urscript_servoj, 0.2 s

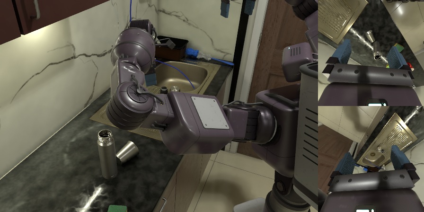R joints 133 34 -58 78 -56 115 -92, 453 72 594, 0 0 -100, 0 100 0, 94. L joints 74 116 -44 116 -54 94 -71, 434 431 403, 3 -15 -99, -98 16 -6, 94. Torso joints 221. Camera -464 730 893, 78 -30 -55, -35 -94 1
servoj([2.3276, 0.5860, -1.0122, 1.3632, -0.9808, 2.0099, -1.6079]) # right
rq_move(0) # right
servoj([1.2947, 2.0226, -0.7606, 2.0231, -0.9503, 1.6437, -1.2456]) # left
rq_move(0) # left
set_torso([0.221])

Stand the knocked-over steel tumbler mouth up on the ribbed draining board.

servoj([2.3305, 0.5864, -1.0114, 1.3633, -0.9796, 2.0114, -1.6061]) # right
servoj([1.3529, 1.9851, -0.9194, 2.0301, -1.0486, 1.5961, -1.1345]) # left
